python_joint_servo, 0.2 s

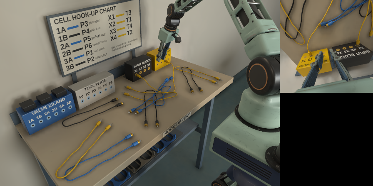R joints 33 50 12 74 -1 41 -28, 661 -257 107, 30 2 -95, -4 100 1, 28. Torso joints 413. Base. Camera -90 613 620, 61 -56 -55, -69 -72 -4
arm.servo_j([0.572, 0.866, 0.209, 1.299, -0.013, 0.716, -0.483])
arm.gripper.move(0.028)
torso.move(0.413)
base.move(0.000, 0.000, 0.000)

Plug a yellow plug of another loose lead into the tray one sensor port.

arm.servo_j([0.482, 0.805, 0.204, 1.420, -0.017, 0.644, -0.413])
